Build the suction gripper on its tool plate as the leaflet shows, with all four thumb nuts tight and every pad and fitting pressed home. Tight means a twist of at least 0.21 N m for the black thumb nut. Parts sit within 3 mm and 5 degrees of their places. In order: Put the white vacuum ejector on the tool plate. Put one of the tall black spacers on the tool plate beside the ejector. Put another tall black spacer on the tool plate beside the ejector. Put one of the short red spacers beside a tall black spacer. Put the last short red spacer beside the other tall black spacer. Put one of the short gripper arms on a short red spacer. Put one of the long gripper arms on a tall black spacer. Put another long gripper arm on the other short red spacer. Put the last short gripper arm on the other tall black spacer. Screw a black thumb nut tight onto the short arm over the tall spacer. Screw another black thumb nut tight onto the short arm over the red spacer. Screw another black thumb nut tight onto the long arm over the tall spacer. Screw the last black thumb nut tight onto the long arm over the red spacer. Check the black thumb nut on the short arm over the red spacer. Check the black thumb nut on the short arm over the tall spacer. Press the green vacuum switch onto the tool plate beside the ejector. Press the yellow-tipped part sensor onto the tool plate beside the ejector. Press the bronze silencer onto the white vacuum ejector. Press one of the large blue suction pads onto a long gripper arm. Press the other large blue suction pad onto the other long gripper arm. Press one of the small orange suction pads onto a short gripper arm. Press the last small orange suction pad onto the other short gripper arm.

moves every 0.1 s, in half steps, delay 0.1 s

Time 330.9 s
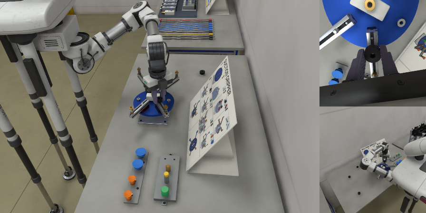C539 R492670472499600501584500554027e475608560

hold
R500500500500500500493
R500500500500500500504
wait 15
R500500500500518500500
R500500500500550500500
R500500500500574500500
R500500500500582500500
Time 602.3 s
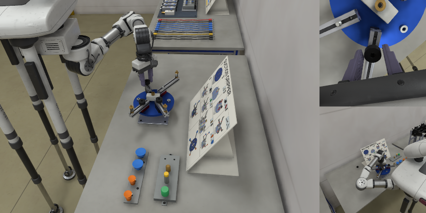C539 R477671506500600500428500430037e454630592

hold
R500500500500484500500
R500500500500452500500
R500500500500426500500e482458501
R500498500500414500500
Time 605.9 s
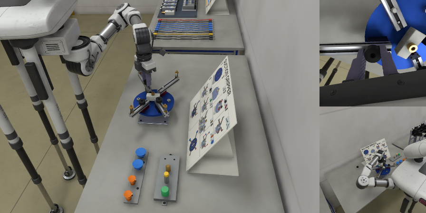C539 R477671507500600500553500415027e449619592

R500498500500508500500
R500498500500508500500
R500498500500508500500
R500498500500508500500
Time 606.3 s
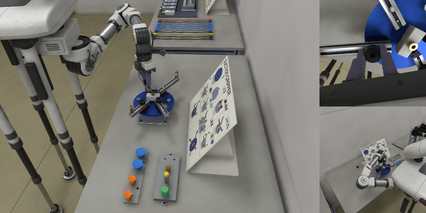C539 R477671507500600500549500413027e450620592

R500498500500508500500
R500498500500510500500
R500500500500500500500
hold
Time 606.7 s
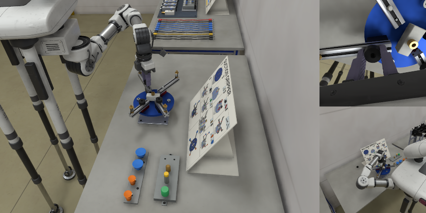C539 R477671507500600500545500411027e450621592

hold
hold
hold
R500500500500506500500
R500500500500514500500
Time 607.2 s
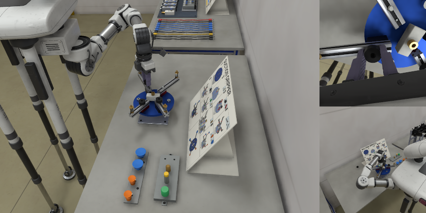C539 R477671507500600500546500411027e450621592

R500500500500520500500
R500500500500522500500
R500500500500518500500
R500500500500512500500
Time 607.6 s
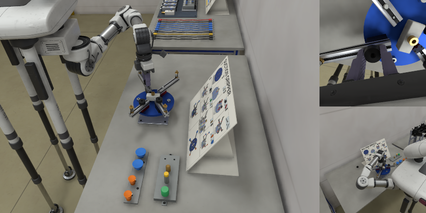C539 R477671507500600500535500406027e451622592

R500500500500508500500
R500500500500508500500
R500498500500508500500
R500498500500510500500
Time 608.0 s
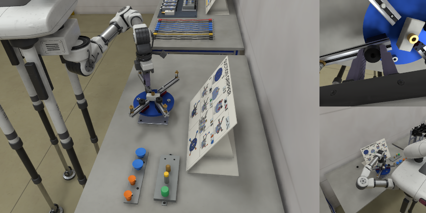C539 R477671506500600500531500405027e451623592

R500498500500510500500
R500498500500508500500
R500498500500508500500
R500498498500510500500
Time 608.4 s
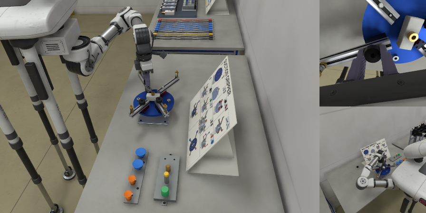C539 R477671506500600500527500404027e451624592

R500498498500510500500
R500498500500510500500
R500498500500514500500
R500500500500518500500
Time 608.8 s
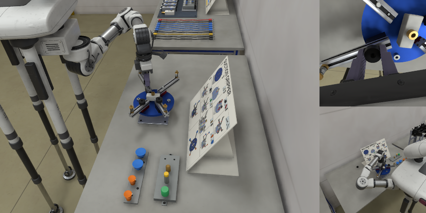C539 R477671506500600500521500402027e452625592

R500500500500520500500
R500500500500498500500
hold
hold
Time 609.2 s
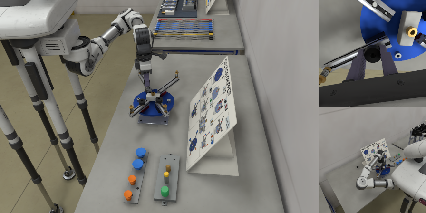C539 R477671506500600500516500401027e452626592

hold
hold
R500500500500498500521
hold
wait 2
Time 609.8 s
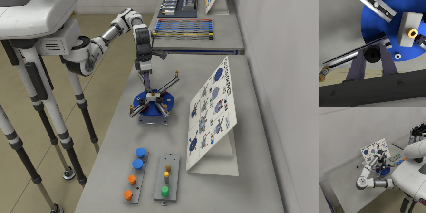C539 R477671506500600500517500401031e452626592

hold
hold
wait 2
R500478502
R501454504
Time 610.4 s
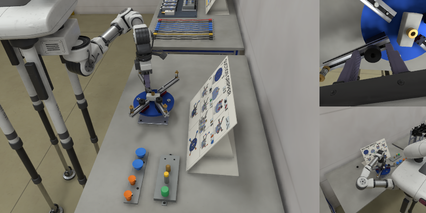C539 R477671507500600500518500402048e452625592

R508430508
R518422516
R544444534500498500500e486480502
R567478551500496500500e471476509
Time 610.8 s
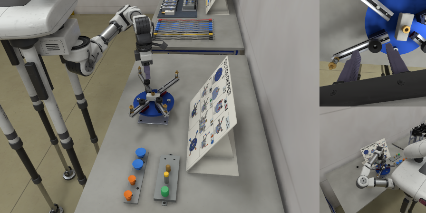C539 R480656509500600500518500402048e450620592

R580498562500496500500e472484511
R580500564500496500500
R580502564500496500500
R582504562502496500500
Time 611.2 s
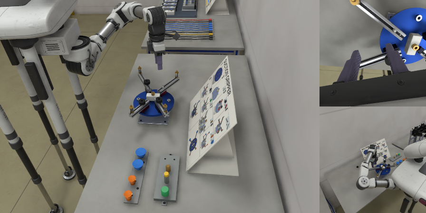C539 R496655521500600500521500402048e447620594

R582506562502496500500
R581506560501496498500e511504495
R585508557500496498500e507480488
R588510552501496498500
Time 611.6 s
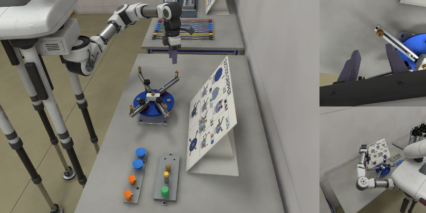C539 R510656532500600500523500403048e448621593

R592516536
R593526518500498500500
R595532499
R593538485
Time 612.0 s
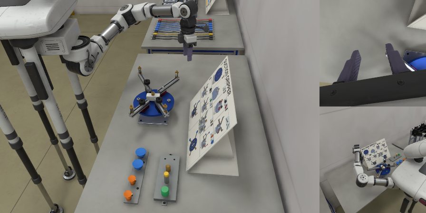C539 R529659540499600500525500403048e455620588

R591544475501500498500
R589548469
R590550471
R588552471
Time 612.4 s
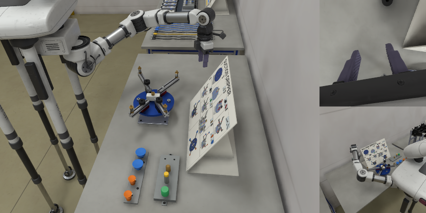C539 R547667536499600500526500403048e469625577

R578560468
R567568464
R546572472
R524568481
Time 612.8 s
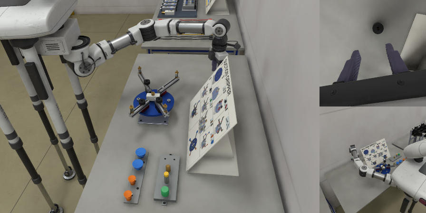C539 R565680530499600500525500403048e481633560

R508554492
R501538498
R500520500
R500508500
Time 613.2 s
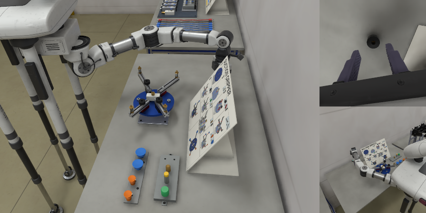C539 R566690528500600500525500403048e482637560

hold
hold
R500510498500500500495
R501520498
R503532497
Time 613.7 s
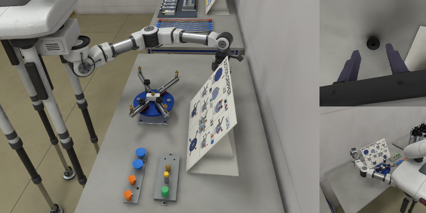C539 R566692528500600500525500403048e482639560

R503538497500500500505
R502538500
R502532500
R502522500
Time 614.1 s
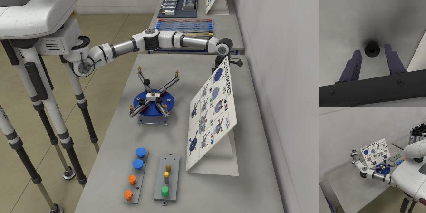C539 R567699528500600500526500403043e483642560

R500516500
R498510500
hold
R500500500
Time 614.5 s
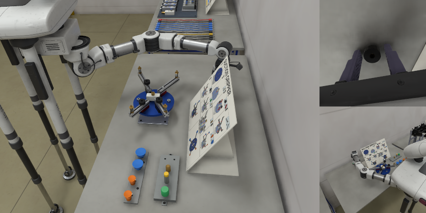C539 R567702528500600500526500403043e483643560

hold
R500498500500500500495
R498500500
R496500501500500500460
R498500500500500500460
R500500500500500500464
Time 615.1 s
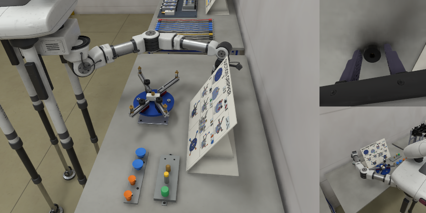C539 R567702528500600500526500403036e482643561

hold
R500500500
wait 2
R499478502
R497454505
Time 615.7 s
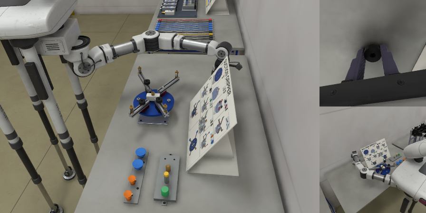C539 R567702528500600500526500403029e482643561

R491428506500496500500
R482414509500492500500
R457412517500484500500
R434418523500476500500
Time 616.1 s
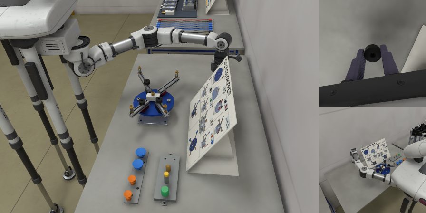C539 R565689529500600500528500404029e481637562

R423428528500472500500
R418434527499470502500
R416438528499470502500
R414436526500470502500
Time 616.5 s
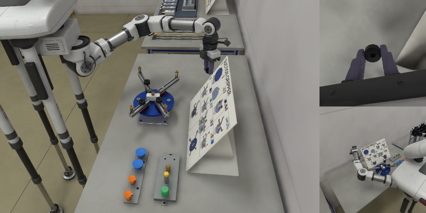C539 R550674534501600501545500411029e470628576

R417440523500468502500
R423446515499466502500
R435458504499464502500
R445468493500462500500
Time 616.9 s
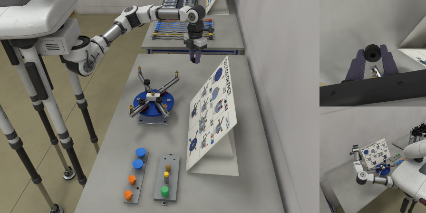C539 R533662539500600501564500423029e458620586

R453480485500462500500e468470510
R458484482498462500500
R464490478499464502500
R469492475500464500500
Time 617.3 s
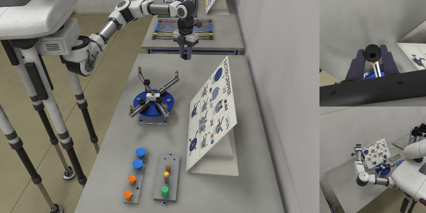C539 R523656537500600501582500443029e451614589

R475496473500464500500
R477496473500462500500
R477498473498464500500e500496498
R476500471498464500500e505510503
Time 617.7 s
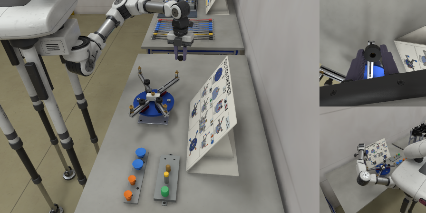C539 R517655531500600501594500467029e448610588

R474500470500464500500
R474500470500462500500e501492496
R474500470500464500500e503502497
R476502471498464500500e510512499
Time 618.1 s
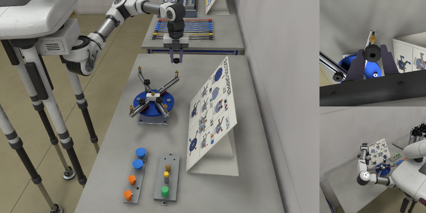C539 R512655525500600501600500493029e448610588

R478502471498464500500e508506498
R476502471500462502500e509506496
R476502469500462500500e513510495
R477502467500464500500
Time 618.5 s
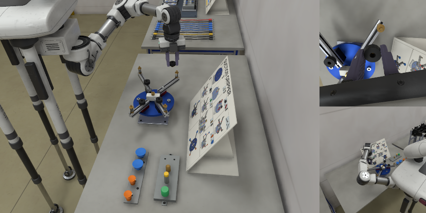C539 R507655519500600500598500519029e450611588

R477500467500464500500e506488490
R473500468500464500500e508496492
R475500467500464500500e515508492
R475502467498464500500
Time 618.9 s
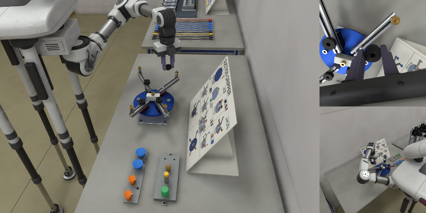C539 R501656511500600500588500547029e452611586

R475506467498462500500e507490488
R476512469500464500500e513502493
R485536481500476500500e521532501
R494558493500488500500
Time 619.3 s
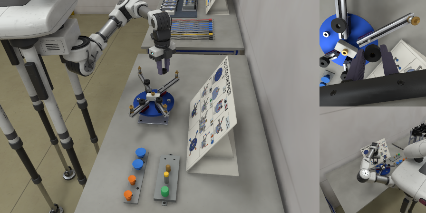C539 R496658505500600500573500568029e455613585

R498556499
R498538499500498500500
R500524498
R501516498
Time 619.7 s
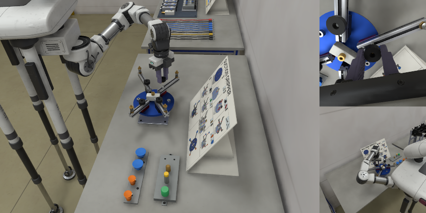C539 R496668505500600500571500571029e456617586

R501510498
R500508498
R500506500
R502504501
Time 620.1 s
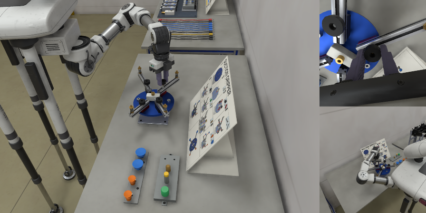C539 R496670504500600500571500570029e457617585

hold
hold
hold
R498502500
R498504499
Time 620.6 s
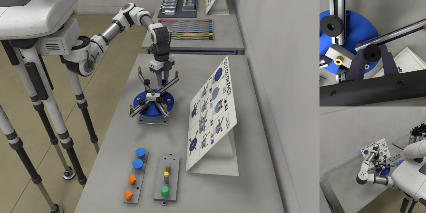C539 R496670504500600500571500570029e457618586

R500506498
R500508498
R500508498
hold
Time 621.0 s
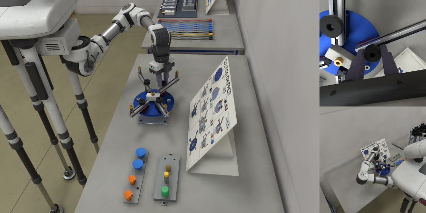C539 R496672504500600500571500570029e457618585

R500502500
R502502500
R502504500
R500504498
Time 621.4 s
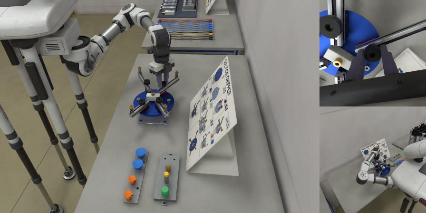C539 R496672504500600500571500570029e457618585

R500502498
R500500500
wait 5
R500500498500522500500
R500502498500560500500
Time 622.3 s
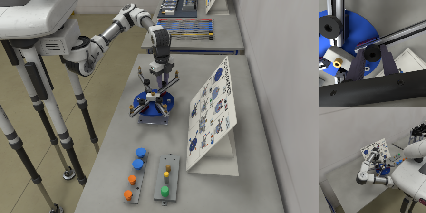C539 R496673504500600500574500567029e457619586

R500502498498588500500
R500504498500598500500
R500504498500600500500
R500502498500602500500
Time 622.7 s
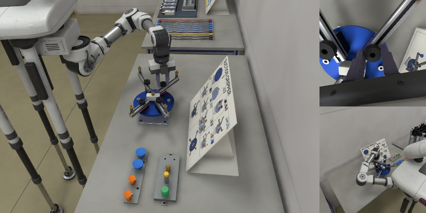C539 R496673504500600501599500517029e459624586

R500502498500602500500
R500502498500600500500
R500504498500600500500
R500502498500602500500
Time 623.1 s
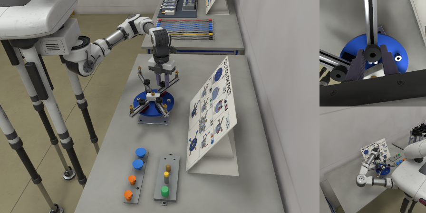C539 R496673504500600501581500441029e462633586

R500502498500602500500
R500502498500600500500
R500504498500600500500
R500504498500602500500
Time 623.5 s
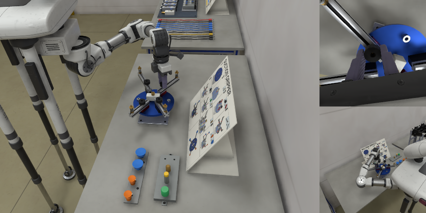C539 R496673504501600500531500405029e464638585

R500502498500600500500
R500502498500570500500
hold
R500502498500508500500
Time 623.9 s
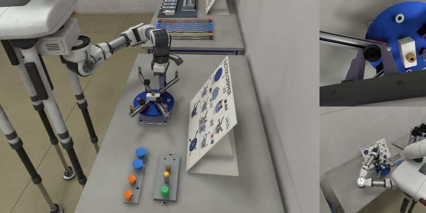C539 R496673504501600500475500403029e465643584

hold
hold
R500502498500500500504
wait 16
R500502498500504500500
R500502498500516500500
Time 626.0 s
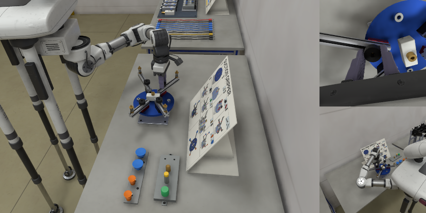C539 R496673504501600500474500404029e466643584

R500502498500528500500
R500502498500534500500
R500502498500534500500
R500502498500532500500
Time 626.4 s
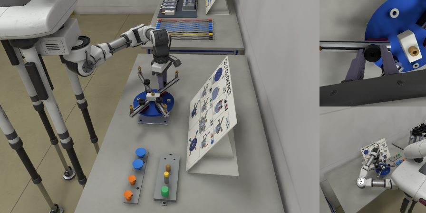C539 R496673504501600500456500410029e466644584

R500502498500532500500
R500502498500534500500
R500502498500534500500
R500502498500528500500
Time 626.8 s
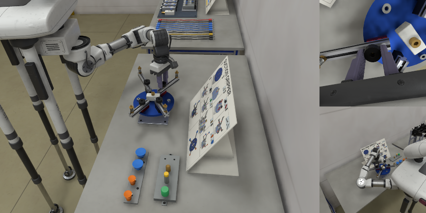C539 R496673504501600500434500425029e466646584

R500502498500516500500
hold
hold
R500500500500500500516
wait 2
